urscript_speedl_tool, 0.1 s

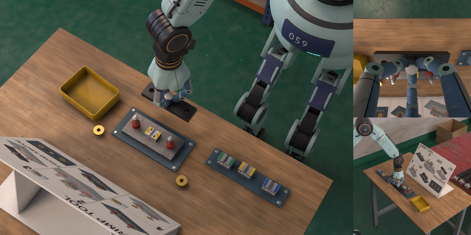R -10 1089 679, 0 100 -1, 45 -1 -89, 16, tips 0 -17 146, 13 8 147, -13 8 147. Base. Camera 1191, 1 87 50, 100 -1 0

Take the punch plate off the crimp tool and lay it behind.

speedl(in_tool([0.026, -0.017, 0.129, 0.00, 0.00, 0.00]), a=5)
rq_move(253)
set_thumb([0.000, 0.000, 0.000])
set_index([0.000, 0.000, 0.000])
set_middle([0.000, 0.000, 0.000])
set_base([0.000, 0.000, 0.00])
